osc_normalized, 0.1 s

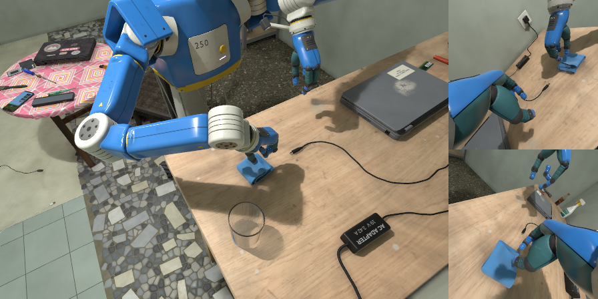R 538 -132 945, 0 3 -100, 9 100 3, 10, tips 15 29 124, 16 64 125, 6 43 73. L 469 71 1038, 0 0 -100, -97 25 0, 17, tips 15 -24 124, 16 -69 125, 6 -43 74. Camera 834 -441 1507, -52 35 -78, 60 80 -5

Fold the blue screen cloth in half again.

[0.002, 0.003, -0.051, 0.017, -0.011, -0.003, 0.77, 0.000, 0.000, 0.000, 0.000, 0.000, 0.000, 0.000, 0.000, 0.000, 0.000, -0.002, 0.000, 0.000, 0.000, 0.000, 0.64, 0.000, 0.000, 0.000, 0.000, 0.000, 0.000, 0.000, 0.000, 0.000]
